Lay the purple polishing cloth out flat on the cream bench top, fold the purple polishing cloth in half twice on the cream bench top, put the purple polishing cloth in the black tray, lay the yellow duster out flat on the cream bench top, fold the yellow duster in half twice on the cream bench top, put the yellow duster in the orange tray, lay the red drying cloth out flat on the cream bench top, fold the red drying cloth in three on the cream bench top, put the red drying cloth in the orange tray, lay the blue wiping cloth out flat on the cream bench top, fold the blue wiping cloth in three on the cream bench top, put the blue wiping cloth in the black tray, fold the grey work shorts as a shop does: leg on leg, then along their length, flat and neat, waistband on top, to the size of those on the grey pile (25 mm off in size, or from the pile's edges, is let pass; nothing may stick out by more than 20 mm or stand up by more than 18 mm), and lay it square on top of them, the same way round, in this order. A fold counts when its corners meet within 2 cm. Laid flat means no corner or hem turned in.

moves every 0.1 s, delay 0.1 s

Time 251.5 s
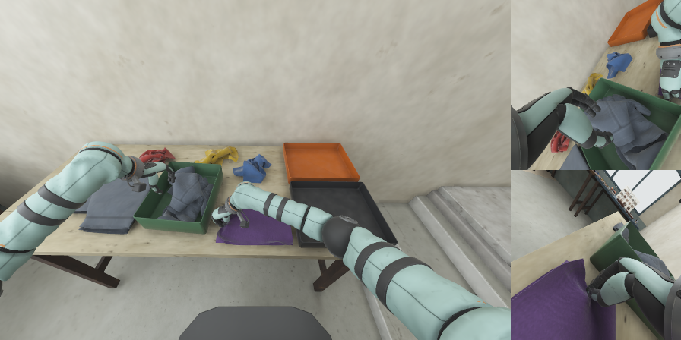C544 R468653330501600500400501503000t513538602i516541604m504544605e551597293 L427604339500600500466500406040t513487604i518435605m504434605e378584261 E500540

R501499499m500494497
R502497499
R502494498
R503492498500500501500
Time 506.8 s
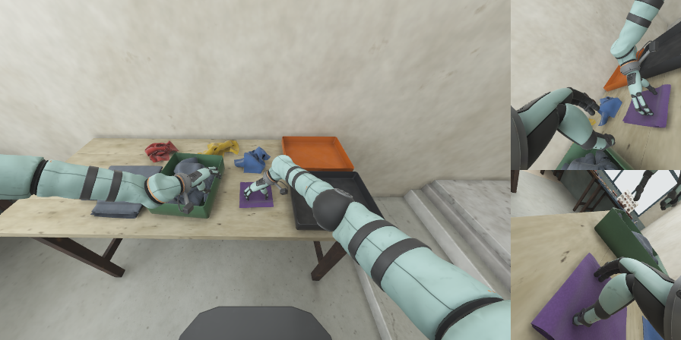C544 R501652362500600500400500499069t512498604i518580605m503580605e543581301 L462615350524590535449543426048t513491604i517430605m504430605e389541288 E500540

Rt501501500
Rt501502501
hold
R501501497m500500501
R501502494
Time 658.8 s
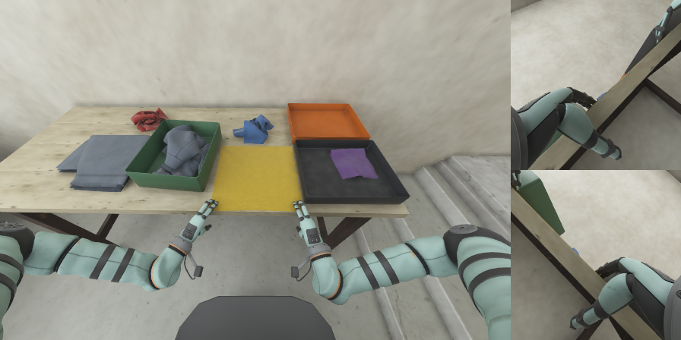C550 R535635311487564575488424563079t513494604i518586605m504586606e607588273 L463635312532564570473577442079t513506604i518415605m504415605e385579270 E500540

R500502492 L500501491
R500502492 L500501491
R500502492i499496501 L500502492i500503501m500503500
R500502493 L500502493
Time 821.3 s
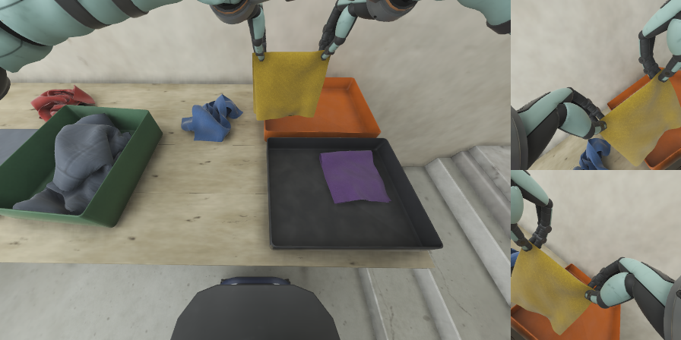C558 R534540344480597516498484599002t514534603i517548605m503548604e605527280 L503540344523596517499517402001t513467603i517454605m503452605e422519292 E500540

R506501511503500500500 L507501510
R510502517504500500500 L510502516503499500500
R513503521504500500500 L512502521505499500500
R514502523505500500500 L514502523505500500500
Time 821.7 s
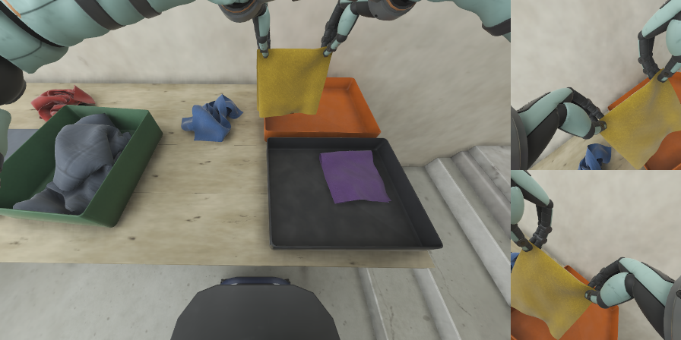C558 R537540349480596519498480598002t514534603i517548605m503548604e606529280 L505540349523595519499520402001t513467603i517454605m503452605e426520293 E500540

R513502523505501500500 L514503523505499500500
R513503523505501500500 L513504523505499499500
R514503523505500500500 L513503524505499499500
R513503523505500500500 L514502523506499500500
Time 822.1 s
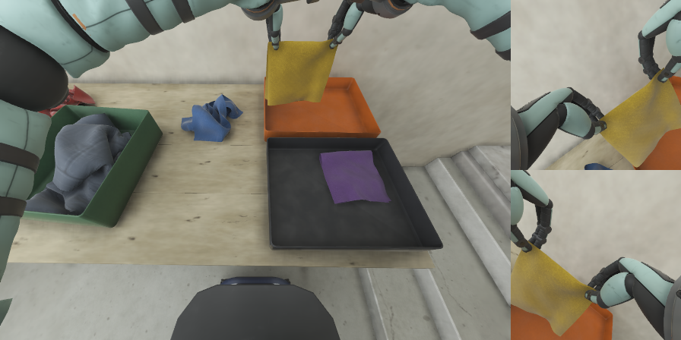C558 R543541360480595525498474597002t514534603i517548604m503548605e605532281 L512541360523594526500526404001t513467603i517454605m503452605e435523295 E500540

R513503523505501500500 L514503522506499500500
R511506522505501500500 L511505522505500499500
R508509521505500500500 L509507522505500499500
R506512521505500500500 L506511522505499499500
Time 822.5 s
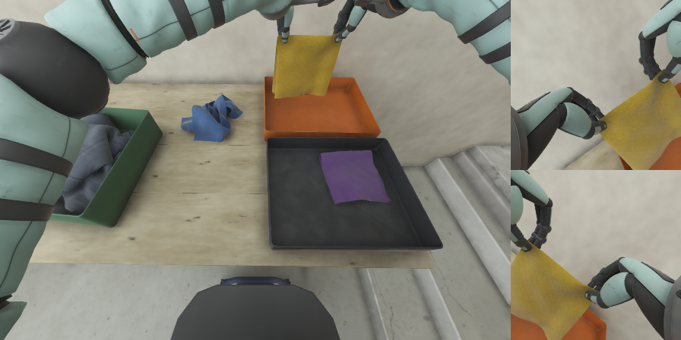C558 R549543371480593531498468595002t514534603i517548604m503548605e604536283 L517542371522592532501533405001t513467603i517454605m503452605e445526296 E500540

R505514521505501500500 L504514521505499499500
R503515521505501500500 L503516521505500500500
R503515522505501500500 L502516522505500500500
R503515522505501500500 L502516523505499499500
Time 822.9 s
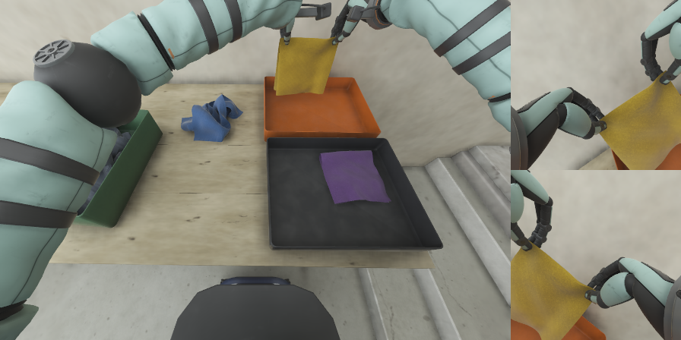C558 R551548382480591537499462592002t514534603i517547604m503548605e601541285 L520547381522590538502538408001t513467603i517454605m503452605e453530296 E500540

R502515521504500500500 L502516522505499499500
R502512517503500501500 L502514517504500500500
R501508511503501500500 L501510511503500500500
R500503504 L500505504
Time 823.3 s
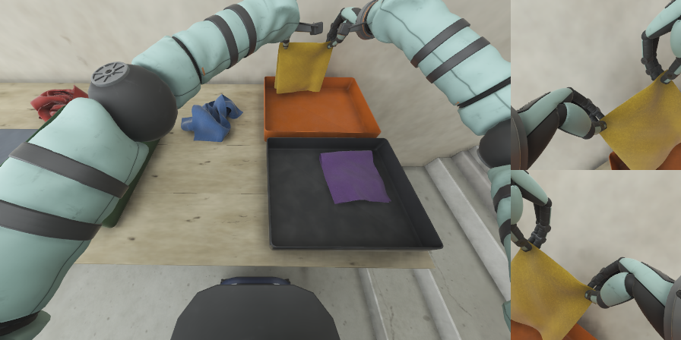C558 R553554391479588542499457590002t514534603i517547604m503548604e596545288 L521554391522588543502544410001t513467603i517454605m503452605e463534294 E500540

R499501500501500500500
L498500498
hold
hold
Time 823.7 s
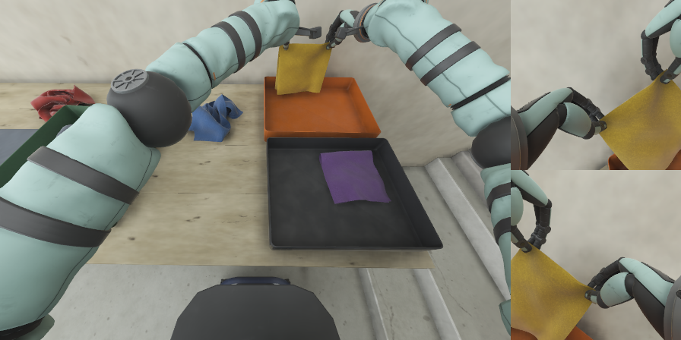C558 R553555393480588544500455589002t514534603i517547604m503548604e595546289 L522555393522587544502545411001t513467603i517454605m503452605e467535293 E500540

hold
hold
R499499498 L497500497
R498499498
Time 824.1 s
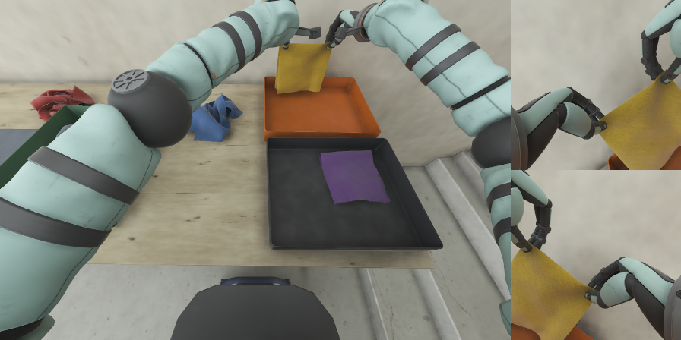C558 R553555393480588544500455589002t514534603i517547604m503548604e595546289 L522555393522587544502545411001t513467603i517454605m503452605e467535293 E500540

L497500497
hold
hold
hold
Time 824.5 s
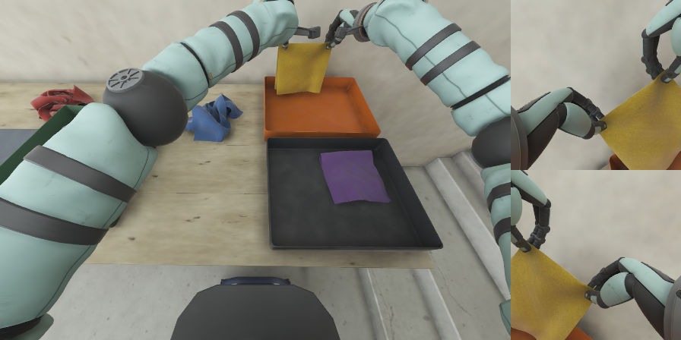C558 R553555393480588544500455589002t514534603i517547604m503548604e595546289 L521555393522587544502545411001t513467603i517454605m503452605e466535294 E500540

hold
hold
hold
hold
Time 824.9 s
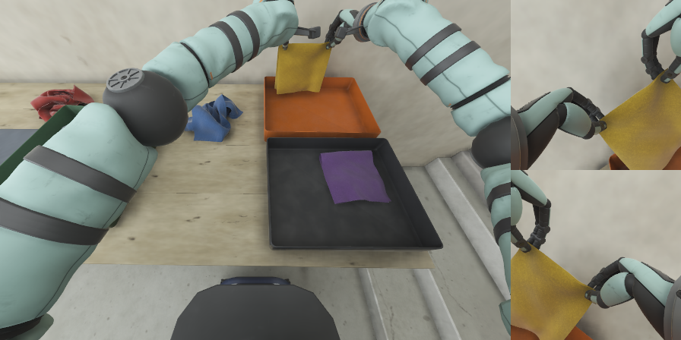C558 R553555393480588544500455589001t514534603i517547604m503548604e595546289 L521555393522587544502545411001t513467603i517454605m503452605e466535294 E500540

hold
R500501502501500500500 L499500501501500499500
R501502505502500500500 L499501504502500499500
R501505506503501500500 L499504504503499500500e524502490
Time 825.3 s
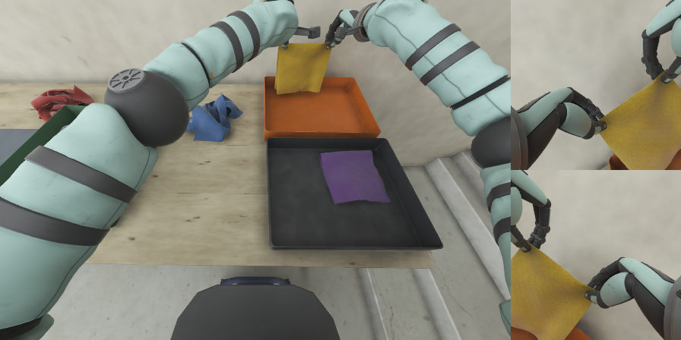C558 R553555393480587544500455589001t514534603i517547604m503548604e595546289 L521555394523586545503545411001t513467603i517454605m503452605e467535293 E500540

R500508506503501500500 L499505503503499500500
R499511501 L499507499e503504499
R499514494 L499512494
R499512489499500500500 L498513489
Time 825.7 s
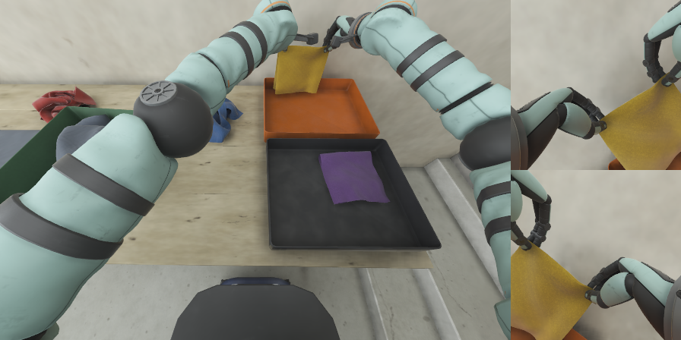C558 R553559396480586547501452588001t514534603i517547604m503548604e593548290 L522557396523585548503548412001t513467603i517454605m503452605e473537291 E500540

R499507486 L498509485499500500500
R500507483499500500500 L498508482498501500500
R500507483498500500500 L499507482
R499508485498499500500e508499494 L499508483498500500500
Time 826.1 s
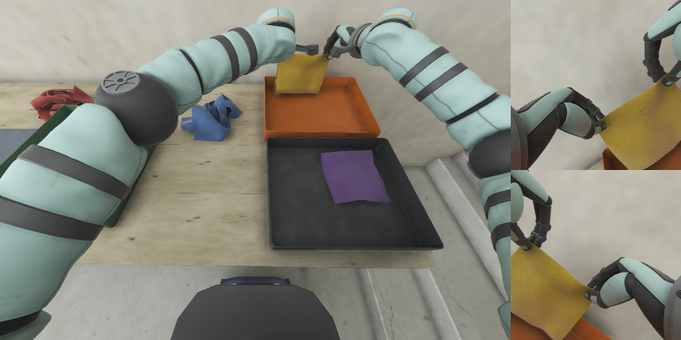C558 R554563390480586546501453588001t514534603i517547604m503548604e599551286 L522561390523585547503547412001t513467603i517454605m503452605e460537295 E500540

R498509486498499500500 L499508484498500500500
R499509486498500500500 L499509485498501500500
R499510487498500500500 L499511486497501500500
R499510487498500500500 L500512486
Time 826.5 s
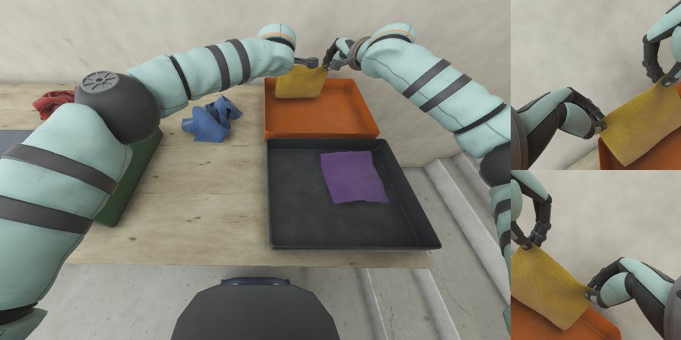C558 R553567385480588544500455590001t514534603i517547604m503548604e603552283 L522566384523586545503545411001t513467603i517454605m503452605e453538297 E500540

R499510486498500500500 L500512486498500500500
R499511485498499500500 L499511486498500500500
R500510486498499500500 L499510487498500500500
R499508490 L498508489498500500500
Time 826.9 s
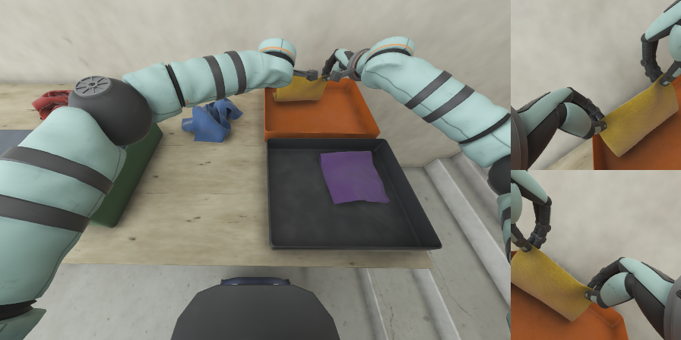C558 R553572379480589541500458591001t514534603i517547604m503548604e606554280 L522571378523588542502543410001t513467603i517454605m503452605e449540298 E500540

R499506493499500500500 L498506492
R499504495 L499504496
hold
hold
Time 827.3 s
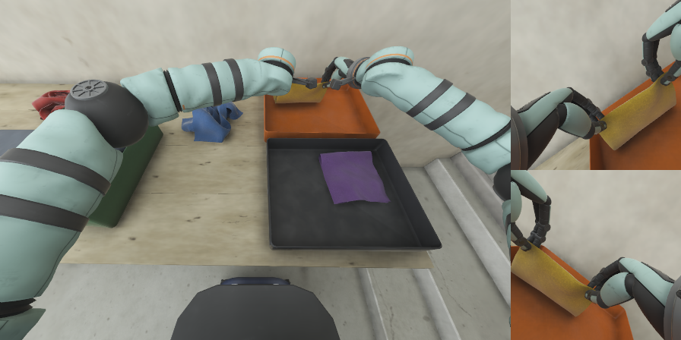C558 R553575376480589540500459591001t514534603i517547604m503548604e608555279 L522574375523588541502541409001t513467603i517454605m503452605e447541298 E500540

hold
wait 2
L500500500
hold
hold
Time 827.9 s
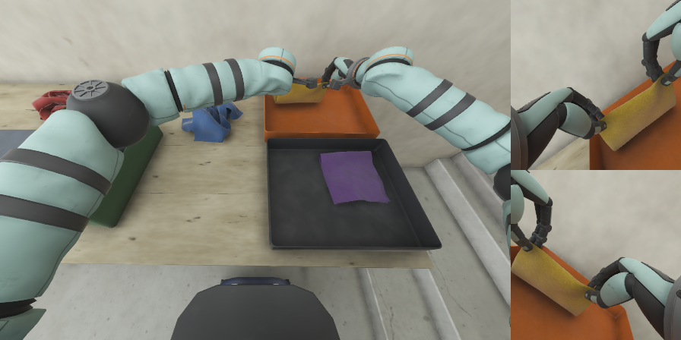C558 R553575376480590540500459591001t514534603i517547604m503548604e608555279 L522574376523589540502541409001t513467603i517454605m503452605e448541298 E500540

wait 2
R500502497 L499502497
R500504495499500499500 L499505494
R500507493 L499507492499500500500
R500509491 L499509490
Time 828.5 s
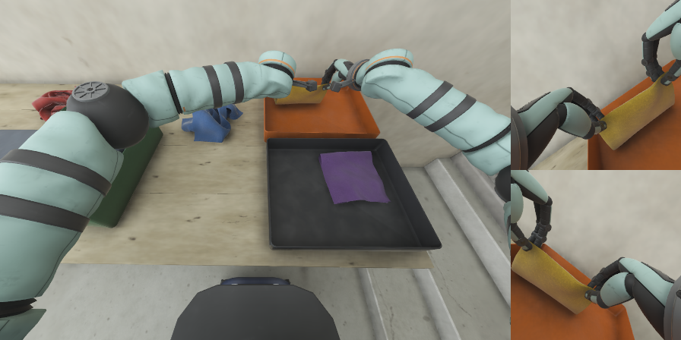C558 R553576374480590539500460592001t514534603i517547604m503548604e608555278 L522575374523589540502541409001t513467603i517454605m503452605e447542298 E500540

R500509490 L500510489
R500509489499500500500 L499511489499501500500
R500509489 L498511489
R500510489499499500500 L498511490
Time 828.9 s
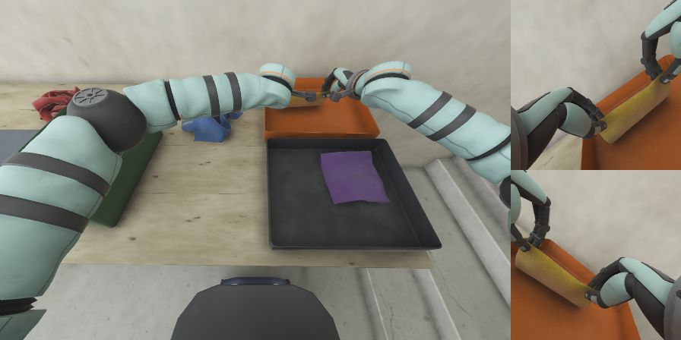C558 R554580370480590538500461592002t514534603i517547604m503548604e611557276 L522579370523589539502539408001t513467603i517454605m503452605e445544298 E500540

R500510490 L498511490499500500500
R500511490499500500500 L499511489
R500511490 L499510490
R500512490499500499500t500505498 L499510491499500501500
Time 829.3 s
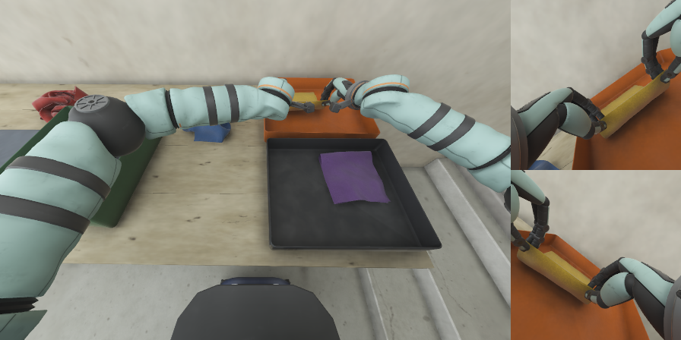C558 R554585366480591537499462592002t514533604i517547604m503548604e613559273 L522584366523589538502539408001t513467603i517454605m503452605e443546298 E500540

R500511491 L499511491
R500511491499500500500 L499512490
R500511491 L499512490
R499511491 L498511491499500500500
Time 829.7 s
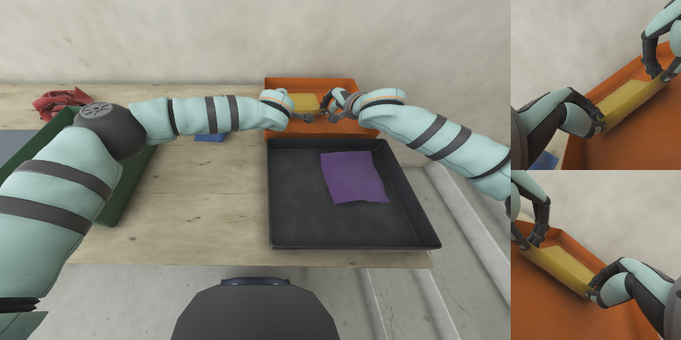C558 R554589362480591536499463593001t514534603i517548604m503548604e614561271 L522589362523590537501538408001t513467603i517454605m503452605e442549298 E500540

R499508492 L498509492
R500506494 L499506494
R500504496 L499504496
hold
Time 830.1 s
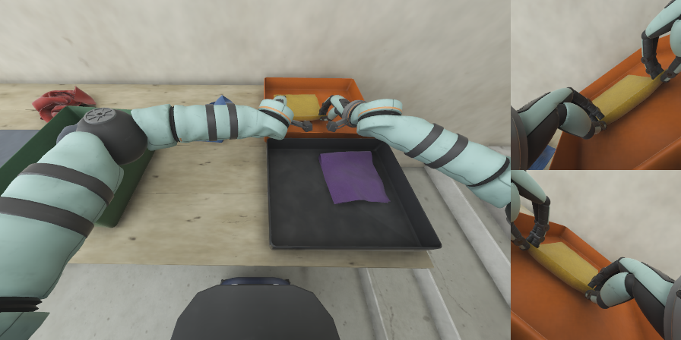C558 R554593360480591536499463593001t514534603i517548604m503548604e615563269 L522592359523590537501537407001t513467603i517454605m503452605e441552298 E500540

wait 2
Rt500504499 Li500504499
Rt499500500i500501500m500502500 Lt501500500i500499500m500498500
Rt499492501i500507501m500508501 Lt500508501i500492501m500493501
Rt499487501i500511501m500511501 Lt500512501i500488500m500490501
Lt500511500m500491500
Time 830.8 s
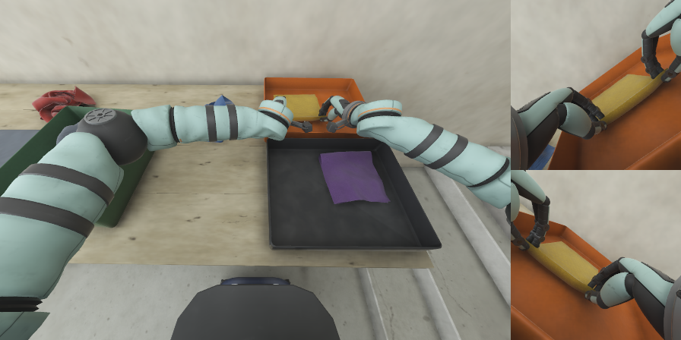C558 R554593360480591536499463593010t513529604i518552605m503553605e615563269 L521593359523590536501537407010t513471604i517449605m503448605e441552297 E500540

Lt500507500
hold
hold
hold
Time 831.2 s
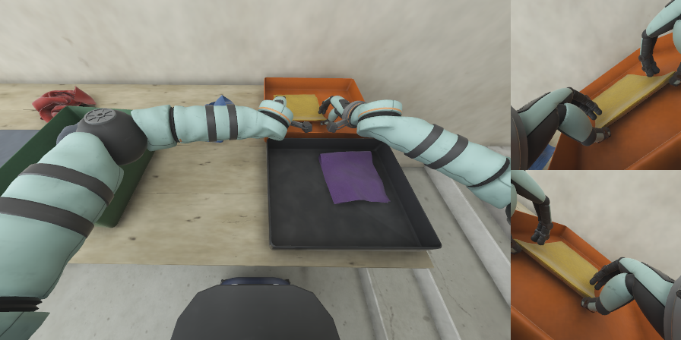C558 R554593360480591536499463593026t513520605i518559606m503559605e615563269 L522593359523590536501537407026t513480604i517442605m503441605e441552297 E500540

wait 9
R499499496499500500500e501494501 L499498496499500499500
R499497493498500500500 L499495492
R499493489497500500500 L499492490498500500500e498491501
R500491487497499500500 L499490489497500500500
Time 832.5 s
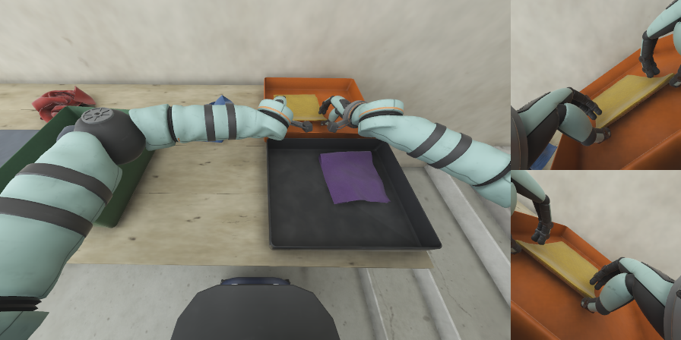C558 R554592358480592535499465593026t513520605i518559606m503559605e616561269 L522591358523591536502536407026t513480604i517442605m503441605e440552297 E500540

R501488489497499500500 L499486489497500500500
R502486492497500500500 L498485491497501500500
R502484494 L497484494
R502483495499500500500 L497484495499500500500
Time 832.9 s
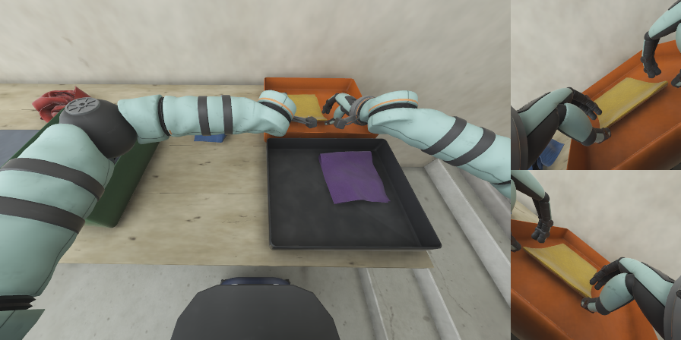C558 R555587354480593530499469595026t513520605i518559606m503559605e618557267 L521586353523592531501532405026t513480604i517442605m503441605e438547298 E500540

R504483497 L496484496
R505483498 L495483498
R504483497 L494483498e495487500
R503483497 L494483498
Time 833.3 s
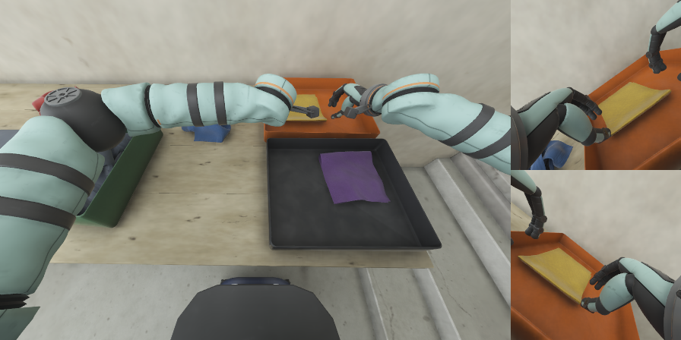C558 R557580353480593530499470595026t513520605i518559606m503559605e620552266 L520578352523592530501531405026t513480604i517442605m503441605e436543298 E500540

R503484498 L493483498
R504484499 L494484498
R504487499 L495488499
R502491499 L497491499
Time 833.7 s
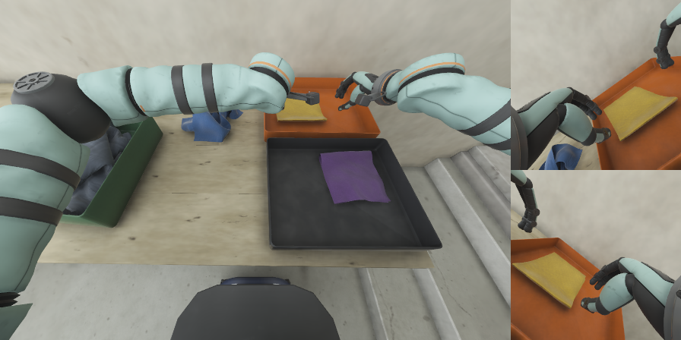C558 R558572352480593529499470595026t513520605i518559606m503559605e621547265 L517571352523592531501531405026t513480604i517442605m503441605e434538298 E500540

R501495499
L499499499
hold
hold
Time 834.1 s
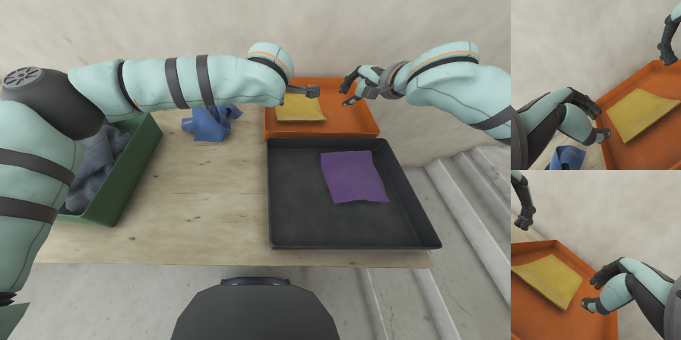C558 R559569352480593529499470595026t513520605i518559606m503559605e621546265 L517568352523592530501531405026t513480604i517442605m503441605e433537297 E500540

hold
R498504501499500500500t500506500i500493500m500494500 L500504501499500500500t500494500i500505500m500505500
R497507504i500489500m500489500 L501508503t500489500i500510500m500511500
R495511506498499500500i500494500m500494500 L502512507498500499500t500497500i500501500m501500500
R494514508498499501500t500505500i500495500m500494500 L503514509498501499500t500493499i500504499m501501500
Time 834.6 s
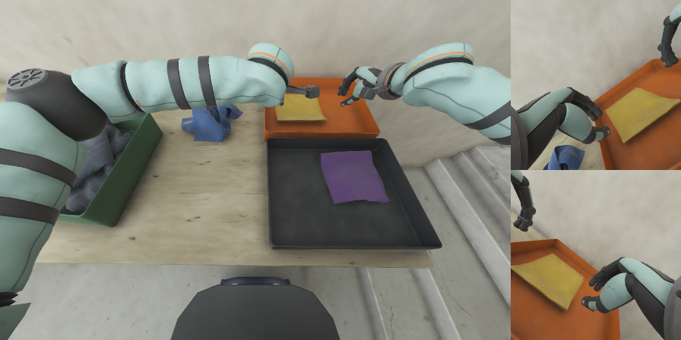C558 R559571353480594528499471596017t513524605i518553606m503554606e621547266 L517570353523593529501530405017t513475604i517446605m503446605e434538298 E500540

R495514509498500501500t500504500 L502516510498501499500t500498500i500504500m500504500
R495515509498500501500t500501500m500499500 L502517509498500499500t500497500i500504500m500504500
R494515509498499501500t500505499i500496499m500497499 L503517509498500499500t500498500i500503500m500505500
R494515509498499500500t500502500i500499500m500499500 L503517509498500499500m500501500
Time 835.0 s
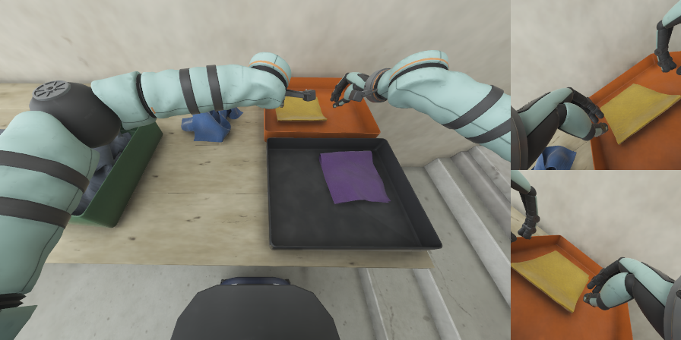C558 R557577357478594525498474597007t513528605i518548606m503548606e618551269 L518576357525593526501526404008t513471604i517450605m503449605e436542298 E500540

R495515507498500500500 L503517507498500499500t500494498i500504499m500502499
R496515505498500500500i500501500m500501500 L501516506498501499500t500501500i501500500m500501500e506505500
R497515504 L501515504t500498499i500502499m500502499
R497515504499500500500 L502515503499500500500t500496499i500503499
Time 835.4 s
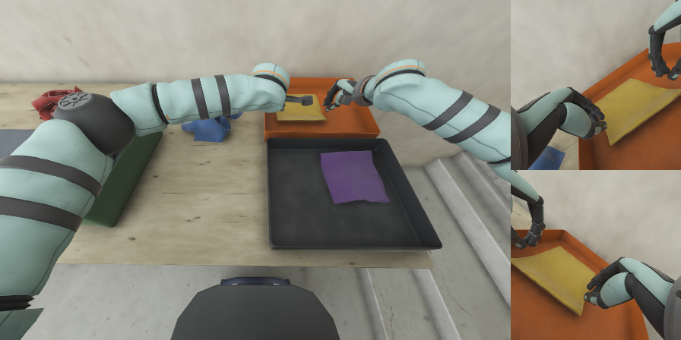C558 R555584360478595521497478598004t513530605i518547606m503547606e614554272 L520584361526594522500523403002t513467603i518453605m504451605e439546298 E500540

R498515503 L502516503m500502499
R499514502499500500500 L501514502499500500500m500501500
R499511499 L500510498t500504502i500497501m500499501
R499507495 L500506494t500502501i500499501
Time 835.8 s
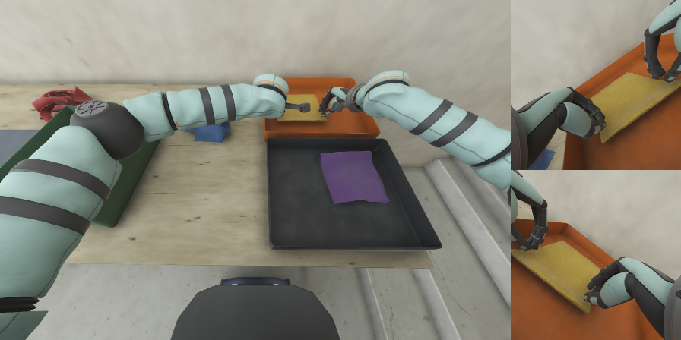C558 R554590362477596519497480598005t513530605i518548605m503548605e612558274 L521591362526595520500521402000t513465603i518455604m504453604e442549298 E500540

R499505493 L500505492t500504501i500498501
R500504493 L499506493
R500504494 L499505495
R499503495 L499503496i500499500
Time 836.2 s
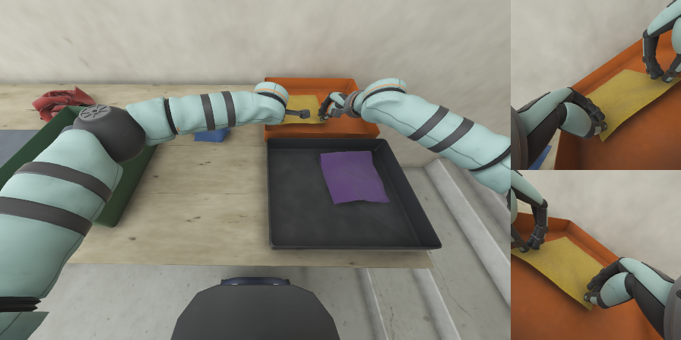C558 R554593360478596519497480598005t513530605i518548605m503548605e613559273 L521593360526594520500521402003t513469604i518453605m504452605e441551298 E500540

R499502497 L499502497
hold
Lt499502501
hold
hold
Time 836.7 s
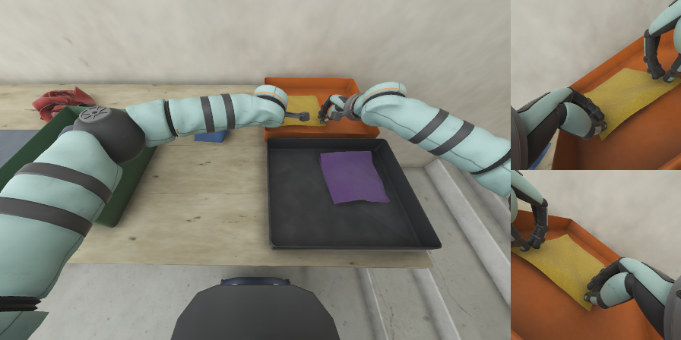C558 R554594359477596519497480598005t513530605i518548605m503548605e614559272 L521594359526594520500521402002t513467604i518452605m504452605e441551298 E500540

Lt499503501
Lt499504501
R499501499
hold
R498502499 Lt498505501
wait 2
Lt499505501
R499502499
Lt499504502
hold
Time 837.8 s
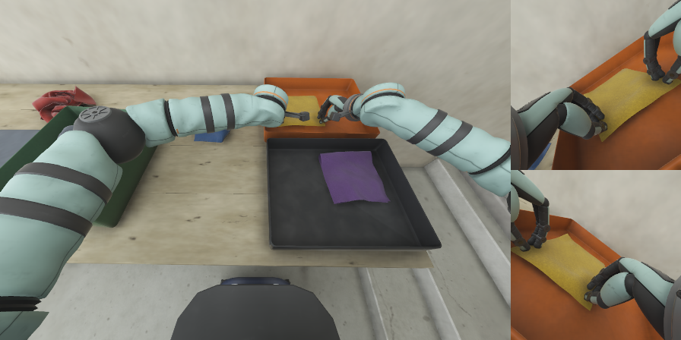C558 R554594359477596519497480598004t513531604i518548605m503548605e614560272 L521594359526594520500521402004t513469604i518452605m504452605e441551298 E500540

R500501500
Lt498505501
R499502500
hold
Rt500498500
hold
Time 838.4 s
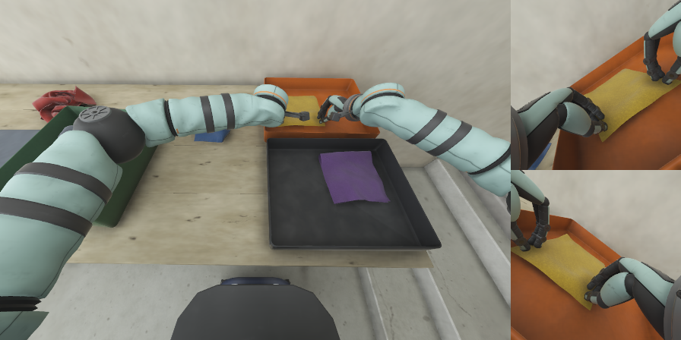C558 R554594359477596519497480598004t513531604i518548605m503548605e614560272 L521594359526594520500521402004t513469605i518452605m504452605e441551298 E500540

L500501499t499505500
hold
hold
R499498499 L499498499
R500495499t499498501 L499494499
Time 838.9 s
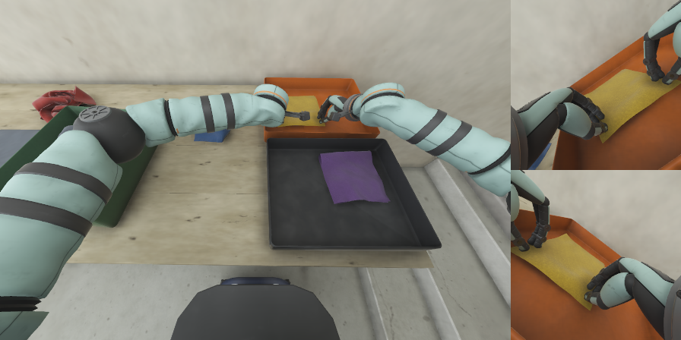C558 R554594359477596519497480598004t513531604i518548605m503548605e614560272 L521594359526595520500521402006t512471605i518452605m504452605e441551298 E500540

R500490499500500501500 L499490499
R500486498t500501500 L499486498500500501500t500498500
R500484497500500501500 L499484498t501496499
R501484497500500501500 L499484498500500501500
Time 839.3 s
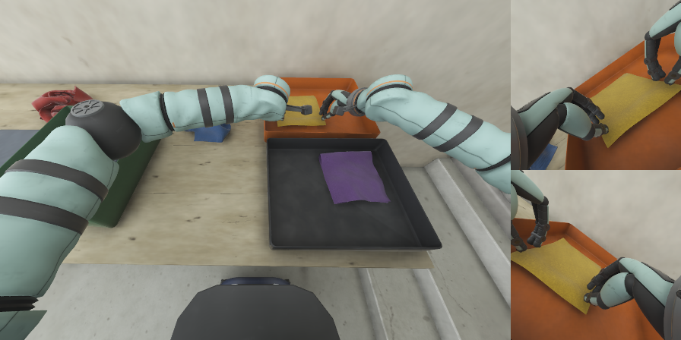C558 R554589359476595519497480598005t512530605i518548606m503548605e614557272 L521588359525595520500521402007t512472605i518452605m504452605e440549298 E500540

R504482497501500500500 L497481496
R505478496 L495478494501500501500t500499500
R505476495501500499500 L493476494
R505476495501500499500 L493475494501499501500
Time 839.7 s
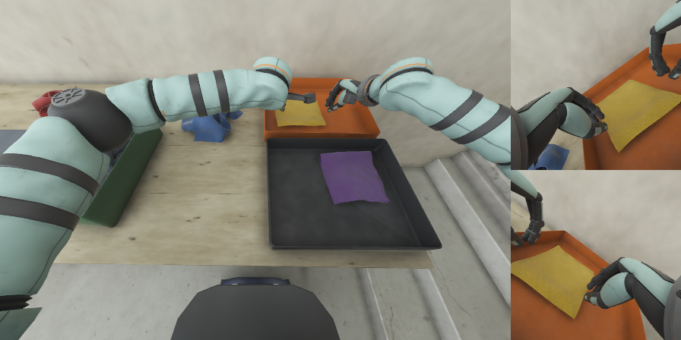C558 R556580358476595520498479598005t512531604i518548606m503548605e616553271 L519579357524595521500522402005t513469604i518452605m504452605e439544298 E500540

R505475495502501499500 L493476495501499502500e496482499
R505477494 L494477495501500502500
R504481495501500499500 L495481495501500501500
R502486497 L496487496
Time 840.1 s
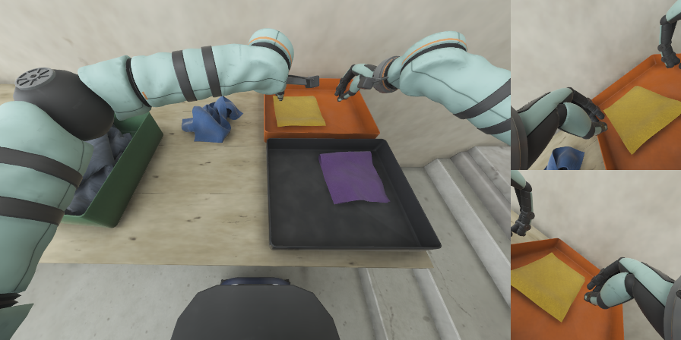C558 R558570356478595522498477597005t512531604i518548606m503548605e618547269 L517569356521595523500523403004t513469604i518452605m504452605e436537298 E500540

R500493498500500499500 L498494498
L499498499
hold
L499500499501500500500
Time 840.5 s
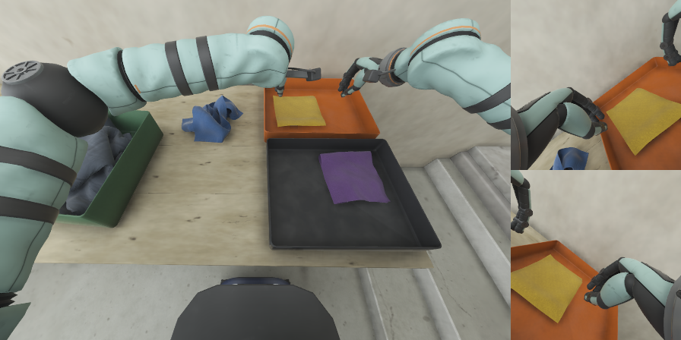C558 R559567355479595522498477597005t512531604i518548606m503548605e618545269 L516566355521595523500523403004t513469604i518452605m504452605e435535297 E500540

hold
hold
R497498497500500499500t500497500i500503500m500503500 L491499497500500501500t500503500i500497500m500497500
R495495493501499498500t500492500i500509500m500508500 L481496494500501502500t500509500i500491500m500491500
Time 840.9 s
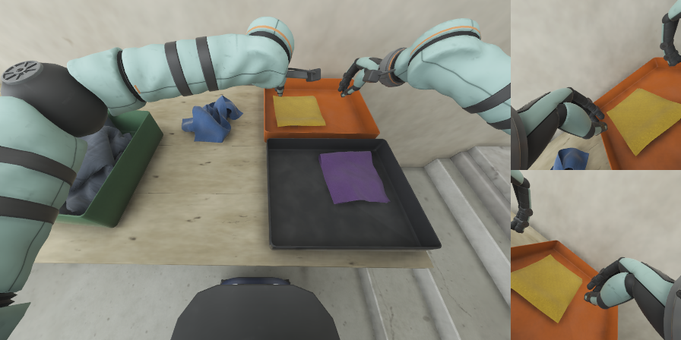C558 R559567355479595522498477597005t512531604i518548605m503548605e618545269 L516566355521595524500524403005t513469604i518452605m504452605e435535297 E500540

R491491490501498497500t500487500i500514500m500513500 L470492491500502503500t500514500i500486500m500486500
R489489488501498497500t500483500i500517500m500516500 L462490488500502503500t500517500i500483500m500483500
R488488487501498496500t500482500i500517500m500517500 L459490486501502503500t500518500i500482500m500482500
R488488487500498496500t500484500i500515500m500516500 L459490486500502504500t500516500i500485500m500485500
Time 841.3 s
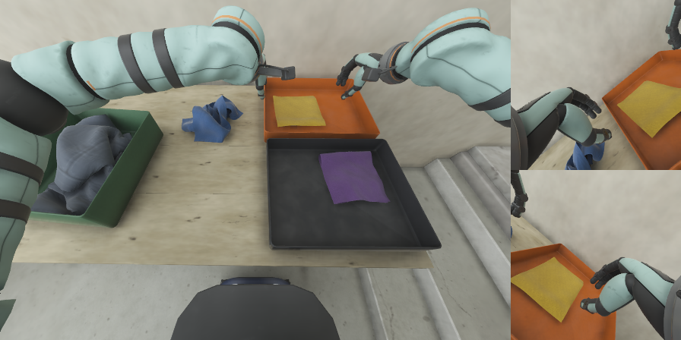C558 R555563351482596523494475597036t512516605i518564606m503564605e618543269 L502562351518595524496525403037t512485605i518435605m504435605e424533295 E500540

R488489487500498496500m500510500 L459491486500502504500i500491500e464488484
R488489487501498496500 L458491486500502504500
R488489487501498496500 L456489487500502505500
R488490487500498497500 L456489488500502504500
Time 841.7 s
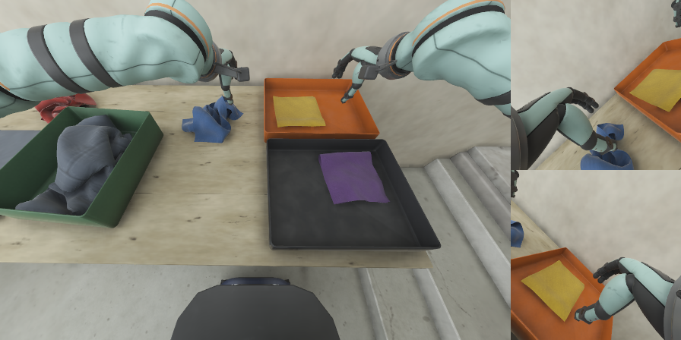C558 R550558346488596524490475596060t512503605i518576606m503576605e617540270 L483558345513596525492526404061t512498605i518424605m503424605e407529288 E500540

R488490487500498497500 L457490488500502504500
R488489487501498496500 L458491488500502504500
R488489487501497496500 L458490487500502504500
R488489488501498496500 L459489487500502504500
